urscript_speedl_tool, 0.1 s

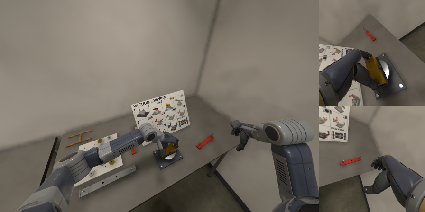R 365 438 297, 0 100 0, 33 0 94, 72, tips 15 3 124, 21 91 125, 4 90 125, -13 91 121, -28 91 109. L 55 599 348, 0 100 0, -90 0 -45, 96, tips 15 14 122, 24 -106 124, 6 -105 126, -10 -41 59, -22 -41 54. Base. Camera 678, 0 61 79, 100 0 0

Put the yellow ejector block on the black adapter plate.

speedl(in_tool([0.000, 0.000, 0.000, 0.00, 0.00, 0.00]), a=5) # right
rq_move(64) # right
set_thumb([0.000, 0.000, 0.000]) # right
set_index([0.000, 0.000, 0.000]) # right
set_middle([0.000, 0.000, 0.000]) # right
set_ring([0.000, 0.000, 0.000]) # right
set_little([0.000, 0.000, 0.000]) # right
speedl(in_tool([0.000, 0.002, -0.007, 0.00, 0.00, 0.00]), a=5) # left
rq_move(0) # left
set_thumb([0.000, 0.000, 0.000]) # left
set_index([0.000, 0.000, 0.000]) # left
set_middle([0.000, 0.000, 0.000]) # left
set_ring([0.000, 0.000, 0.000]) # left
set_little([0.000, 0.000, 0.000]) # left
set_base([0.000, 0.000, 0.00])
